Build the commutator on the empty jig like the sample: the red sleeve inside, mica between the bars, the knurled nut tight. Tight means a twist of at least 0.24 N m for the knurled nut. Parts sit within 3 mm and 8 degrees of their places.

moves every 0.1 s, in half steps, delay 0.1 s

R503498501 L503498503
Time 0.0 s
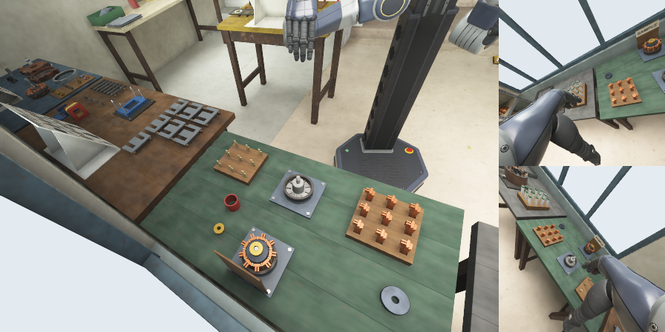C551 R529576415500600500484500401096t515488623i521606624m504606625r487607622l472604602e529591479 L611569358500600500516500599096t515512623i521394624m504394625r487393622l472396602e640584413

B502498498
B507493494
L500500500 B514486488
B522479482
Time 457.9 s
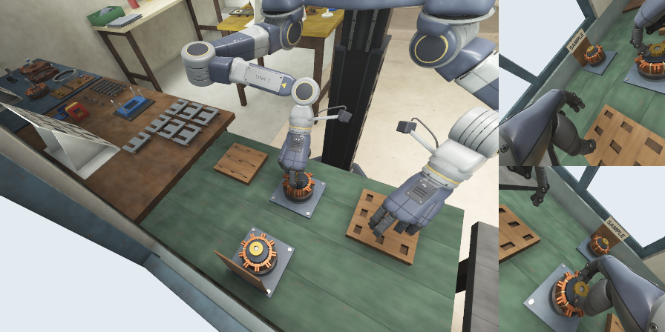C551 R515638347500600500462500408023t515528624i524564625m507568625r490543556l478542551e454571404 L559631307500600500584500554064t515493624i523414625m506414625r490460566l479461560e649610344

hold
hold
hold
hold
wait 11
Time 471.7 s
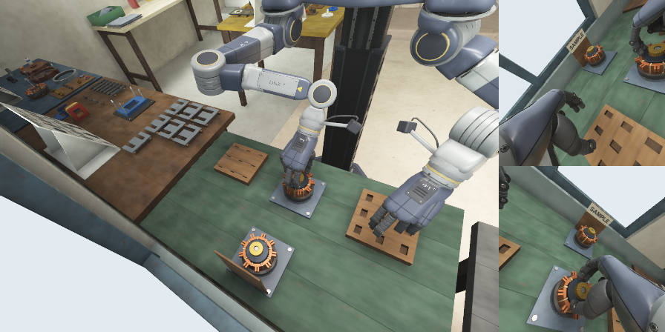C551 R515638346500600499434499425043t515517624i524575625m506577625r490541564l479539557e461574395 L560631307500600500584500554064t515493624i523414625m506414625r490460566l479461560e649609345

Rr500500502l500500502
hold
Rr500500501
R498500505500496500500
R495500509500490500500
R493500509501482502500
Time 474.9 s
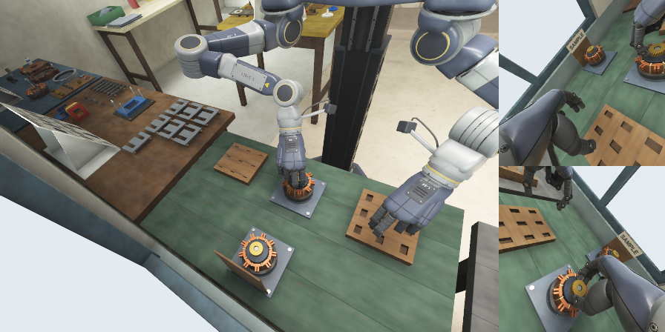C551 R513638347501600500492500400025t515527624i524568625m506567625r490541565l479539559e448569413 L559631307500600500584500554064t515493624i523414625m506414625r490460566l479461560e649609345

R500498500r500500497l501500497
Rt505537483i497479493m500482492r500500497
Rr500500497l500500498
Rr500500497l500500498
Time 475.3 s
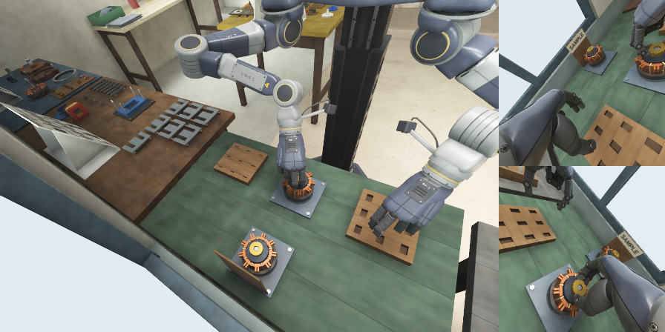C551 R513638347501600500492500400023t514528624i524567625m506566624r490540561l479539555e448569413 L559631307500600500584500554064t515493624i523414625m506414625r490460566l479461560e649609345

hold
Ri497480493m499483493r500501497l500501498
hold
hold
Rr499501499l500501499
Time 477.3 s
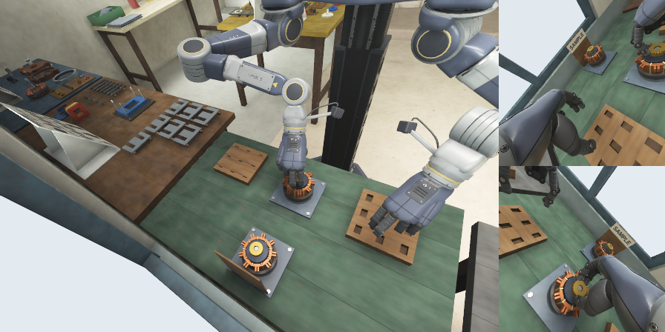C551 R514638347501600500475500403023t511528624i524566625m505566625r490543556l478542551e451570409 L560631307500600500584500554064t515493624i523414625m506414625r490460566l479461560e649609345

hold
R498498501
Rt513538482
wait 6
Rt514539482i497480493
hold
hold
R498498501498506501500
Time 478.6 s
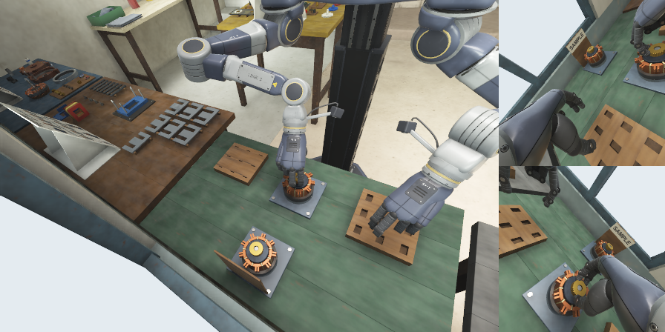C551 R513638347501600500475500403023t512528624i524566625m505566625r490543556l478542551e451570409 L559631307500600500584500554064t515493624i523414625m506414625r490460566l479461560e649609345

R500498500498510501500
R500498500500512500500
R502498499500512500500t513538482m501485493
R503498501500512500500
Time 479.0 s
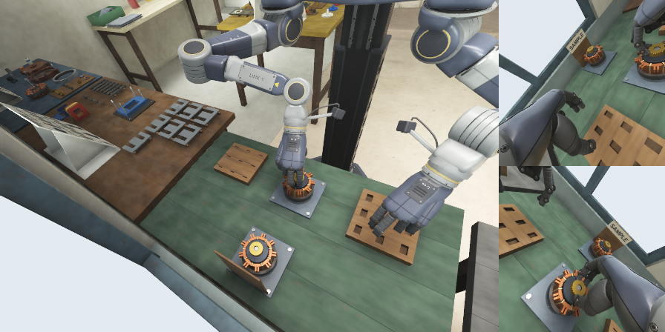C551 R513638347500600500470500405022t513528624i525566625m504564625r490543556l478542551e451570408 L559631307500600500584500554064t515493624i523414625m506414625r490460566l479461560e649609345

R503500501500512500500
R503500501500512500500
R503500501500512500500
Rt515537483
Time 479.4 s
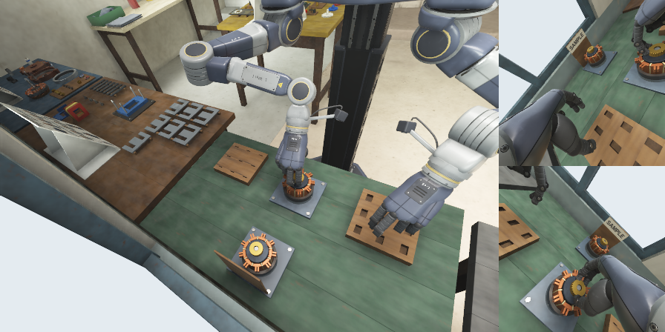C551 R513638347500600499463499407022t512528624i525566625m505565625r490543556l478542551e452571406 L559631307500600500584500554064t515493624i523414625m506414625r490460566l479461560e649609345

hold
hold
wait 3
Rt517537483i495480492m500485494
hold
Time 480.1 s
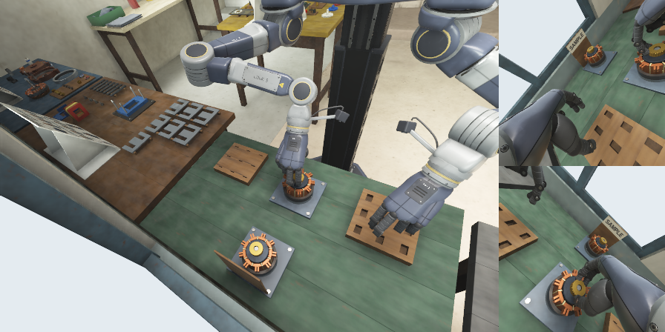C551 R513638347500600499461499408022t512528624i525566625m505565625r490543556l478542551e453571405 L559631307500600500584500554064t515493624i523414625m506414625r490460566l479461560e649609345

hold
Rt517538482
Rt517539481m500485493
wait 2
R501500502500500500500
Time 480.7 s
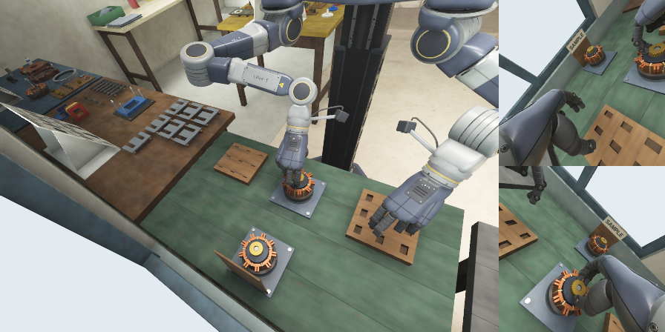C551 R513638347500600499461499408023t512528624i522567625m505565625r490543556l478542551e453571405 L559631307500600500584500554064t515493624i523414625m506414625r490460566l479461560e649609345

hold
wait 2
Rt511525491i499486496m500490496
Rt502504499i500498499m500498499
Rt500499500i500501500m500501500
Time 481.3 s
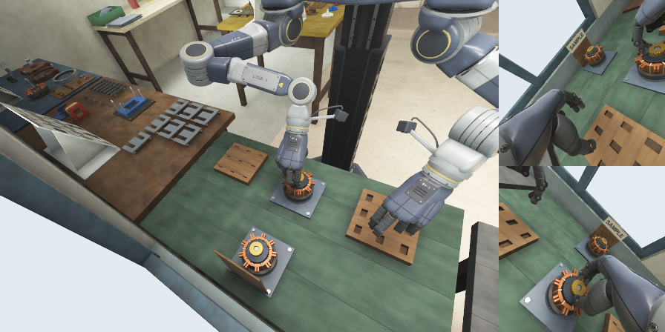C551 R513638347499600499463499407023t513527624i523567625m505564625r490543556l478542551e453571405 L559631307500600500584500554064t515493624i523414625m506414625r490460566l479461560e649609345

Rt500498500i499503500m500503500
Rt501497500i499504500m500504500
Rt502493500i500506500m500507500r500499501l500499501
Rt502487500i500511500m500513500r500497503
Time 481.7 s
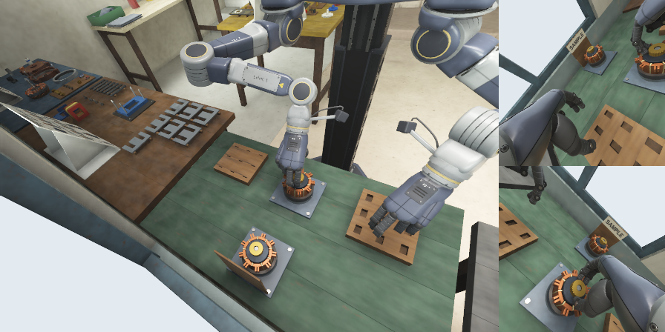C551 R513638347500600499462499408031t513523624i522571625m505568625r490543556l478542551e453571405 L559631307500600500584500554064t515493624i523414625m506414625r490460566l479461560e649609345

Rt502490500i501508500m501510500r500498506l500499504
Rt501496500i501504500l501497505
R499498503r500500503l501499506
Rr500500502
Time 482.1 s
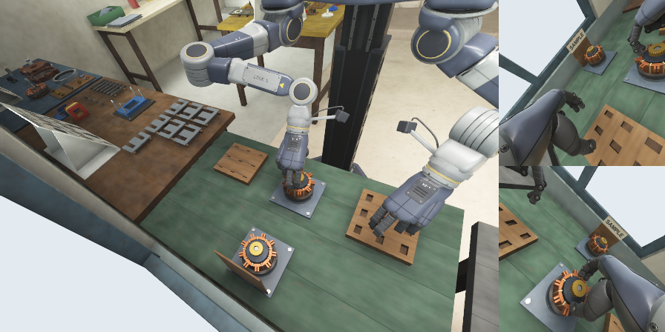C551 R513638347500600500461499408051t515513624i524580625m506579625r490540562l478539555e453572405 L560631307500600500584500554064t515493624i523414625m506414625r490460566l479461560e649609345

Rr500500502l500501503
Rr500500502l500500502
Rr500500502
Rr500500502
R501492502t500493500i500507500m500507500
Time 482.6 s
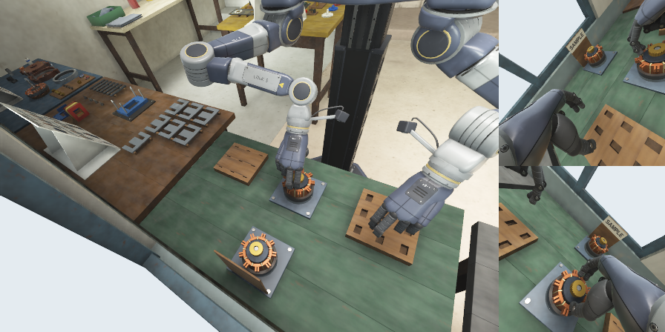C551 R513638347500600500461499408050t515514624i524580625m506579625r490540565l478539560e453571405 L559631307500600500584500554064t515493624i523414625m506414625r490460566l479461560e649609345

R501474502499502498500t500490500i500510500m500510500
R497456503499504498500
R484442509e491466519
R468442518
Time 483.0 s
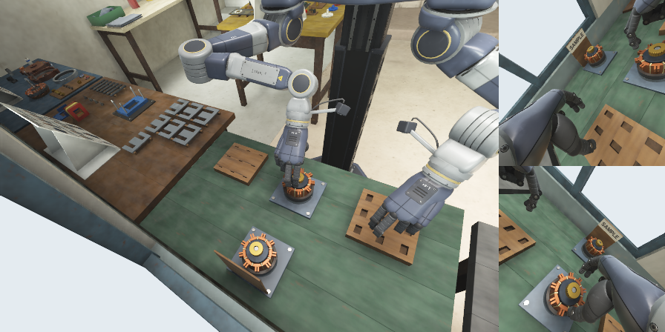C551 R512631347501600499460500408069t515505624i524589625m506589625r490540566l478539560e452569406 L560631307500600500584500554064t515493624i523414625m506414625r490460566l479461560e649609345

R447462529500502500500
R431484538e463488581
R427494542500502500500
R428494541500504500500
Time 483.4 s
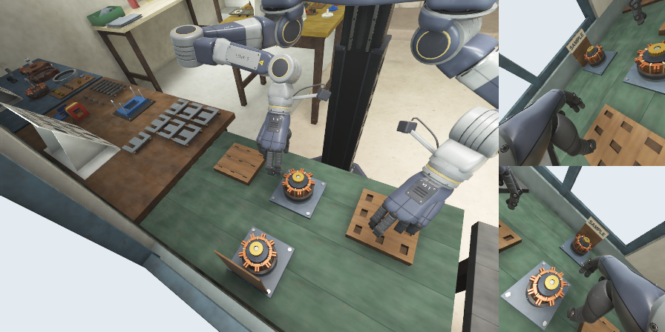C551 R500624354500600499459499409070t515504624i524589625m506589625r490540566l478539560e446564419 L559631307500600500584500554064t515493624i523414625m506414625r490460566l479461560e649609345

R428494541500504500500e477496594
R426494540
R424494541500504500500
R426492540e500496598
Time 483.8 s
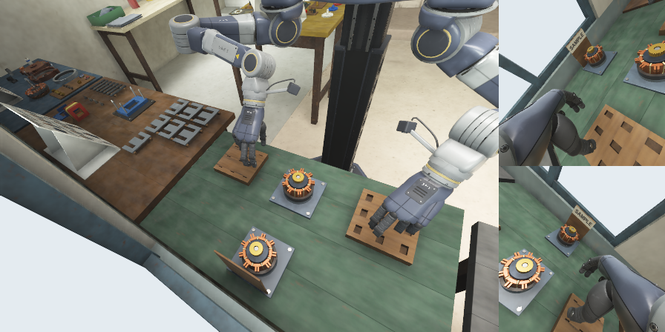C551 R484623363500600499457499410070t515504624i524589625m506589625r490540566l478539560e440563441 L559631307500600500584500554064t515493624i523414625m506414625r490460566l479461560e649609345

R428490540501502502500
R435490536501502502500
R451494527500504500500
R468496518
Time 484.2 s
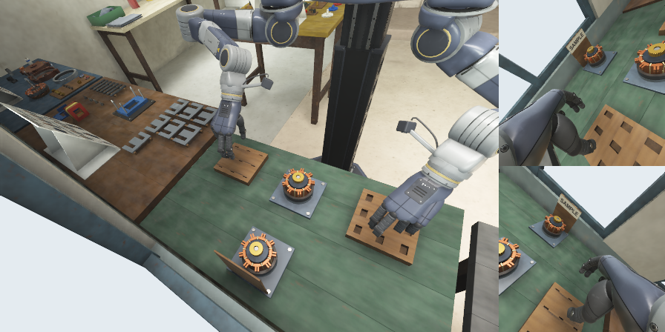C551 R468621371500600499454499411070t515504624i524589625m506589625r490540566l478539560e441563462 L559631307500600500584500554064t515493624i523414625m506414625r490460566l479461560e649609346

R486498508
hold
R501500502
hold
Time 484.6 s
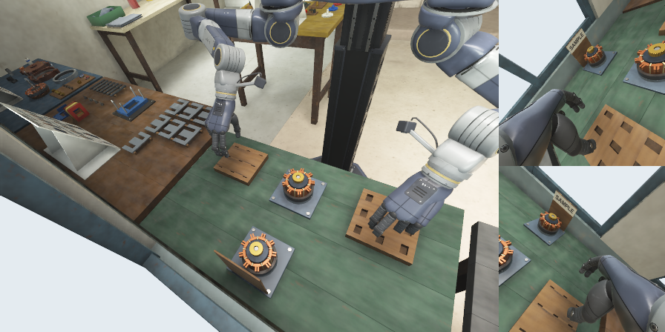C551 R465621372500600499454499411070t515504624i524589625m506589625r490540566l478539560e442563467 L559631307500600500584500554064t515493624i523414625m506414625r490460566l479461560e649609346

hold
hold
hold
hold
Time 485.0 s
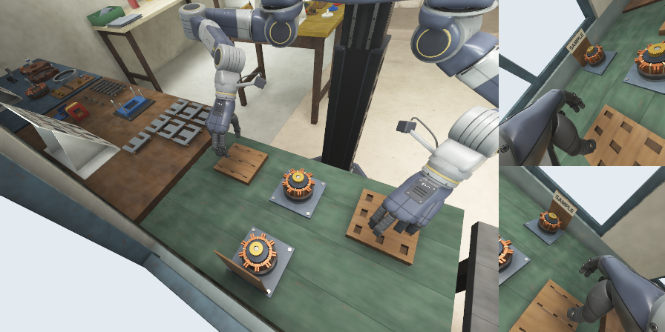C551 R465621372500600499454499411070t515504624i524589625m506589625r490540566l478539560e442563467 L559631307500600500584500554064t515493624i523414625m506414625r490460566l479461560e649609346

hold
hold
hold
hold
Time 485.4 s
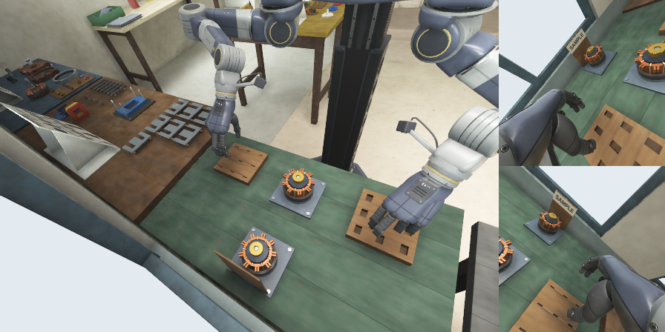C551 R465621372500600499454499411070t515504624i524589625m506589625r490540566l478539560e442563467 L559631307500600500584500554064t515493624i523414625m506414625r490460566l479461560e649609346

done
